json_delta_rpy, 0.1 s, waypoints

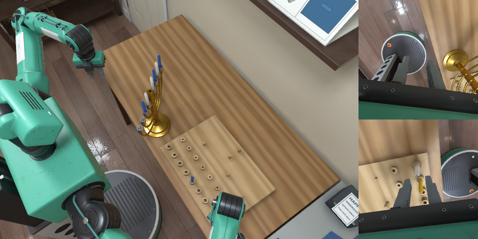R 408 -445 138, 0 0 -100, -100 6 0, 28. L 326 288 282, 0 0 -100, 83 -56 0, 34. Base. Camera 226 -487 1146, 26 40 -88, 81 -58 -3

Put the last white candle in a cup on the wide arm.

{"right": {"position": {"x": 0.6, "y": 0.1, "z": -0.1}}, "left": {"position": {"x": -0.1, "y": 0.0, "z": 0.1}, "rotation": {"roll": 0.2, "pitch": 0.0, "yaw": 0.1}}, "base": {"forward": -0.4, "left": 0.4, "turn_left": 0.0}}
